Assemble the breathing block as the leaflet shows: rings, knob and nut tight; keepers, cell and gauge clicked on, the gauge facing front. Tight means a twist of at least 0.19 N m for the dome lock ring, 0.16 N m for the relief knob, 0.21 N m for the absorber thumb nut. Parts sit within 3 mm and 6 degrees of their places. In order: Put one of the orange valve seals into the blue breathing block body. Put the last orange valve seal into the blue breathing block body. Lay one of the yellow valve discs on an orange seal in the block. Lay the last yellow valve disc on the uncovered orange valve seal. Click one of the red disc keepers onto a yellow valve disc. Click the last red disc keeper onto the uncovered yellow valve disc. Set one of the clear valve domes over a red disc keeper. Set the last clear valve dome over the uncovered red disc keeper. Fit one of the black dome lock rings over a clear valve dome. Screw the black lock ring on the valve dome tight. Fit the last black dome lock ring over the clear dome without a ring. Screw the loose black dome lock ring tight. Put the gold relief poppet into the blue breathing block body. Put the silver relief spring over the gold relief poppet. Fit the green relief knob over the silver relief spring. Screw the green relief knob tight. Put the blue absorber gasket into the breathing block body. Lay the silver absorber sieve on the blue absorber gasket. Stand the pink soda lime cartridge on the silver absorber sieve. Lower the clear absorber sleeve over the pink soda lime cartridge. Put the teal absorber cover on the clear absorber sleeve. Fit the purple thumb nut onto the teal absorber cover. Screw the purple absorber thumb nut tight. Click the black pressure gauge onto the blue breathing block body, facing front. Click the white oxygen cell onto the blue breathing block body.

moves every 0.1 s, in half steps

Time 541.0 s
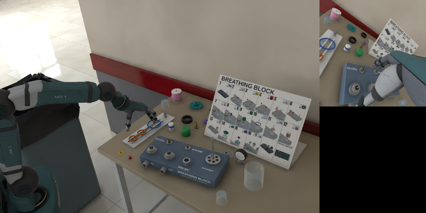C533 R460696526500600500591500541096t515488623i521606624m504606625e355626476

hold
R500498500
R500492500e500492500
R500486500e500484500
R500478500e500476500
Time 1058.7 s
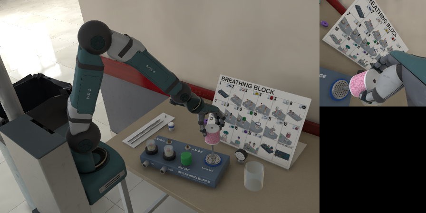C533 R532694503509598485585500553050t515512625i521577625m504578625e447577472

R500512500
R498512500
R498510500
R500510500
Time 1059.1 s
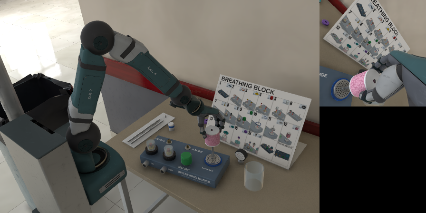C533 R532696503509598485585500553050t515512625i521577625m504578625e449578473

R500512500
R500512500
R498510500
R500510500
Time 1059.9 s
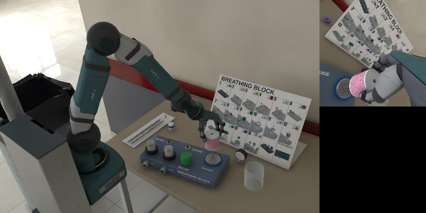C533 R532701503509598485585500553050t516513624i521577625m505578625e453579474

R500510500
R500510500
R500512500
R500512500
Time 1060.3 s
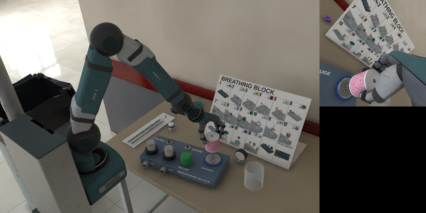C533 R532704503509598485585500553050t516513624i521577625m505578625e455580475

R500510500
R500510500
R500510500
R500510500
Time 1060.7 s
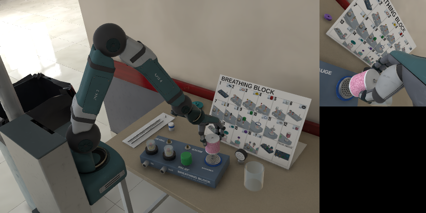C533 R532706503509598485585500553050t516513624i521577625m505578625e457581475

R500510500
R500510500
R500510500
R500512500
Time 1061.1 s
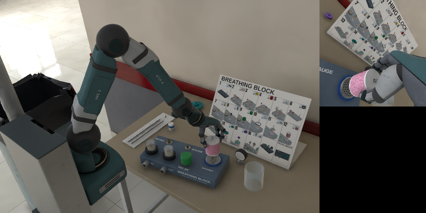C533 R532709503509598485585500553050t516513624i521577625m505578625e459583476

R500512500
R500510500
R500510500t499514499i499491499
R500510500
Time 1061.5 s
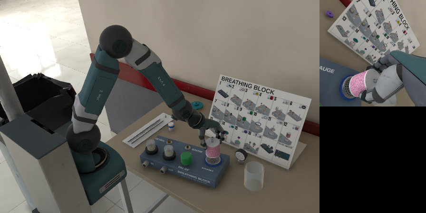C533 R532711503509598485585500553050t516513624i521577625m505578625e461584477

R500510500
R500512500
R500512500
R500510500
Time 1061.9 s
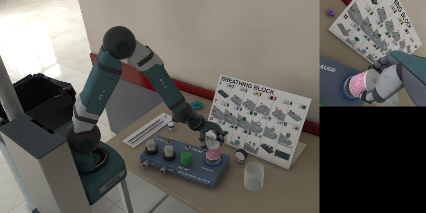C533 R532714503509598485585500553050t515512625i521577625m505578625e463585477

R500508500
R500508500
R500506500
R500504500
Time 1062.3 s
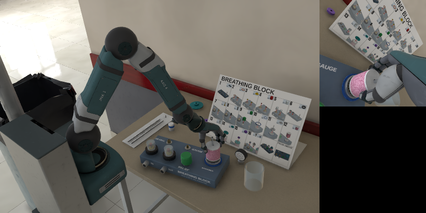C533 R532716503509598485585500553050t515512625i521577625m505578625e464586478

hold
R500500500
Rt502514498
R500500500
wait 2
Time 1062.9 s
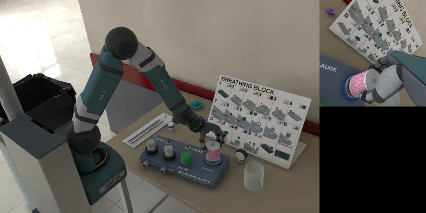C533 R532715503509598485585500553050t515512624i521577626m505578625e464586478

hold
Rt501513499i500492499
Rt500506500i500497500m500498500
R500498500t500499500i500501500m500501500
R500494500
R500484498t500497500i500503500m500503500
R500470498t500499500i500501500m500501500
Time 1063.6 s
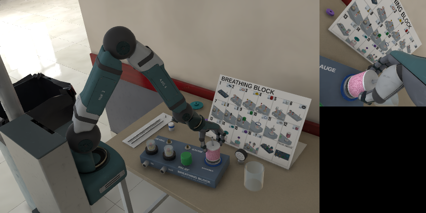C533 R532714503509598485585500553054t515510624i521579626m505580626e463585477

R502452498500502502500t500496500i500506500m500506500
R505440497t500495500i500507500m500507500
R511436492500502500500t500487500i500516500m500515500
R519442485500504500500t500496500i500506500m500506500
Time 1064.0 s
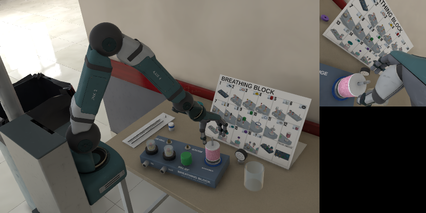C533 R534701501509598485585500552075t515501625i521591626m504591626e455580474

R532458475500508500500t500492500i500510500m500510500
R546474467500510500500t500494500i500506500m500507500
R551494461500512500500t500494500
R553506458500512500500t500496500i500504500m500505500
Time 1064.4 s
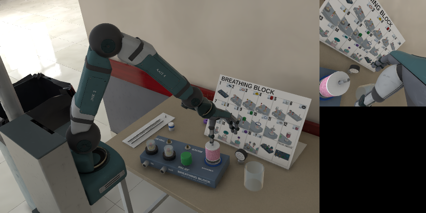C533 R543697495507599485589500545089t515495625i521599626m504599626e455580472

R553512458500512500500
R553516458500510500500t500498500i500502500m500503500
R553520458500510500500
R551524459500510498500t500498500i500501500
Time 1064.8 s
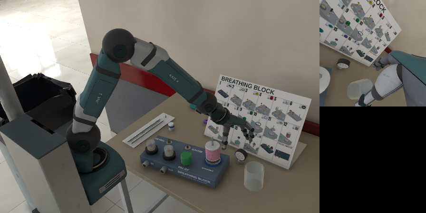C533 R553700488506599484592501539094t515493624i521601626m504602626e464584470

R546528463500508498500
R544534462498508500500
R542540466500506500500
R539546470500506498500i500501500
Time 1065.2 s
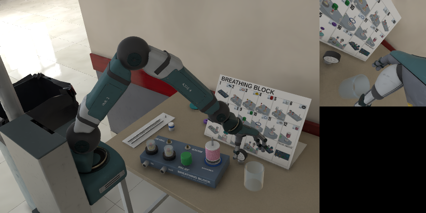C533 R563707480504599484594501533096t515491624i521602625m504602626e473591469

R530544476500504498500
R519540483500504500500t500499500m500501500
R509532491i500501500
R503526496
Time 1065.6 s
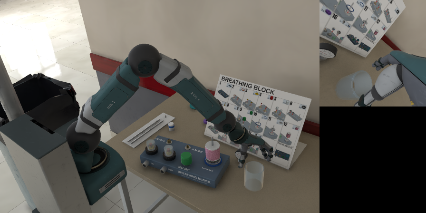C533 R568715477504599484595501530096t515491624i521602626m504603626e480597468

R500514500
R498504500
hold
hold
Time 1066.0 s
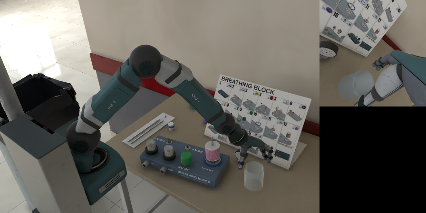C533 R567717477504599484595501531096t515490624i521603625m504603626e481598468

R502504498
R502510498t500502500i500499500m500501499
R502518498t500506502i500496501m500500499
R502522498t500504500i500496500m500496499
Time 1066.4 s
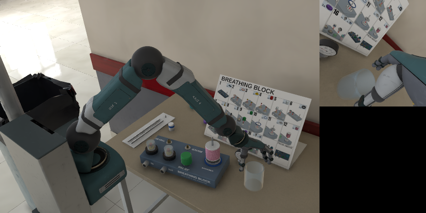C533 R568720476504599484595501530093t515494625i521601626m504603625e483599468

R500524498t500504501i500497501m500499500
R498524500t500507501i500496501m500498501
R498520500t500501500i500499500m500498500
R500516500t500504500i500497500m500496500
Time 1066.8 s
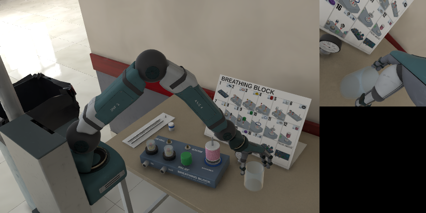C533 R568724476504599484595501530085t516499625i521597626m504600625e485602468

R500510500t500500499i500499499m500495500
R500508500t500499499i500500499m500499500
Rt500502500i500499500m500498500
Rt499500500i500501500m499500500
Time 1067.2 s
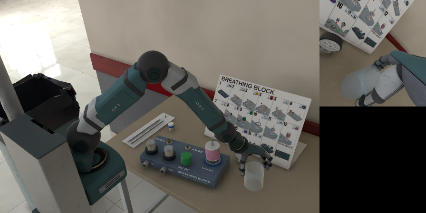C533 R568726476504599484595501530082t516499625i521596626m504597625e486603468

Rt500505500i500497500m500497500
Rt500509500i500494500m500496500
Rt500501500i500497500
Rt500502500i500499500
R498500502t500503500i500496500m500495500
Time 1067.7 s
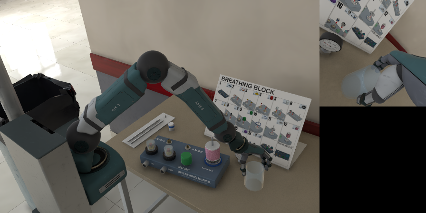C533 R568726476504599484595501530073t515504625i521592626m504593625e486603468

Rt500503500i500497500m500495500
Rt500503500i500496500m500495500
Rt500499500i500501500m500495500
Rm500495500
Rt500502500i500499500m500499500
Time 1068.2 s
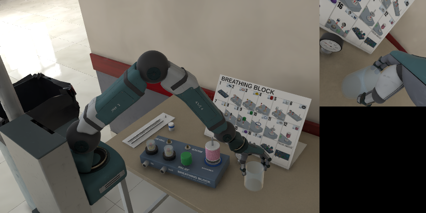C533 R568726476504599484595501530068t516505625i521590626m504587625e486603468

Rt500509500i500495500m500499500
Rt500515500i500491500m500498500
hold
Rt500513499i499492500m500495499
Rm500494499
hold
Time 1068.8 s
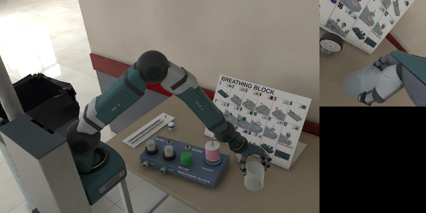C533 R568726476504599484595501530064t515508625i521588626m504587625e486603468

R500496500
R500492500
R500486500
R500482500
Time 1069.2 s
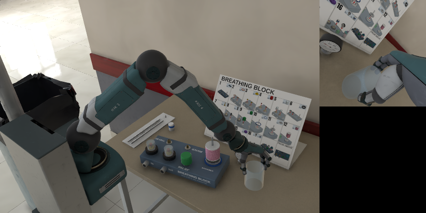C533 R568725476504599484595501530064t515508624i521588626m504587625e485602468

R500474500
R500472500
R500480500
hold
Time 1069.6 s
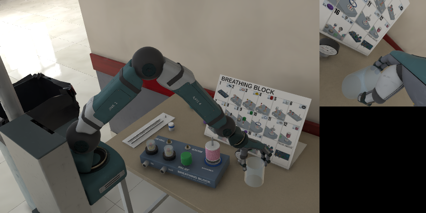C533 R568720476504599484595501530064t515508624i521588626m504587625e483600468

hold
hold
R498484500
R498468502
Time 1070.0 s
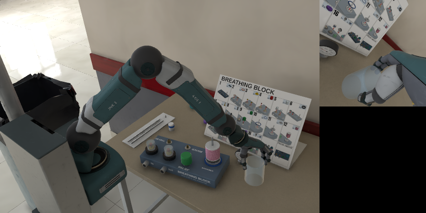C533 R568718476504599484595501530064t515508624i521588626m504587625e482599468

R495448503
R493434505
R489428506500498500500
R487430508
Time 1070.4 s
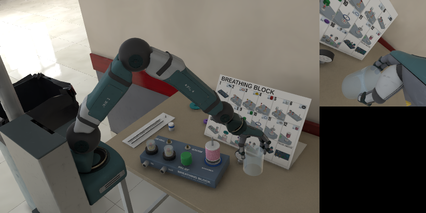C533 R566704478505599484595500531064t515508624i521588626m504587625e474592468

R479434515500496500500
R475436520500496500500
R468440523500494500500
R465442527500494500500
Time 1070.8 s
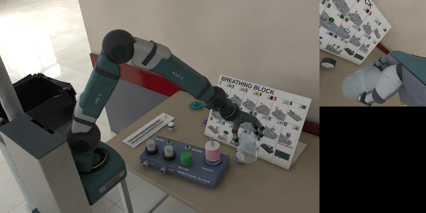C533 R561692481506599484594500534064t515508624i521588626m504587625e464584468

R463446529500494502500
R461450530500492502500
R456456534500492500500
R451462539500492500500
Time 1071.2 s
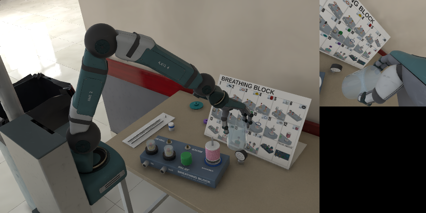C533 R551681488507598484592500540064t515508624i521588626m504587625e452579468

R445474542500490502500
R443484542500488502500
R443494544500488500500
R445502544500488500500
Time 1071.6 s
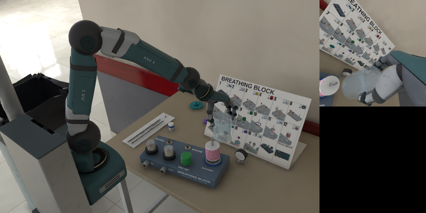C533 R539678497508598485588500548064t515508624i521588626m504587625e442575468

R449518541500488500500
R458534534500490502500
R474544522
R488548510
